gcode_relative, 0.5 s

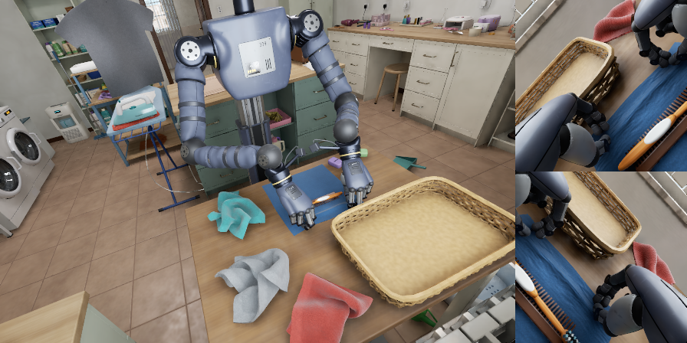R 570 -84 13, 0 0 -100, 96 27 0, 0, tips 17 45 120, 23 59 123, 6 60 122, -10 40 62, -21 39 56. L 570 83 14, 0 0 -100, -97 26 0, 6, tips 16 -40 121, 23 -61 124, 6 -61 123, -10 -40 62, -21 -40 56. Base. Camera 1017 -300 584, -78 19 -59, 34 93 -15

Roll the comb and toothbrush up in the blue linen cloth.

T1 M100 (thumb) 0.8 4.6 -1.5
T1 M100 (index) -1.1 -4.1 -0.6
T1 M100 (middle) 0.0 -4.6 0.0
T1 M100 (ring) -0.8 0.7 -3.0
T1 M100 (little) -0.6 1.1 -2.3
T2 G91 G1 X0.0 Y0.0 Z0.0 A0.0 B0.0 C0.0 S0.0
T2 M100 (thumb) 1.4 -7.7 -3.0
T2 M100 (index) -0.8 5.0 -1.1
T2 M100 (middle) 0.0 5.2 -1.2
T2 M100 (ring) 0.1 0.2 0.4
T2 M100 (little) -1.0 -0.1 1.4
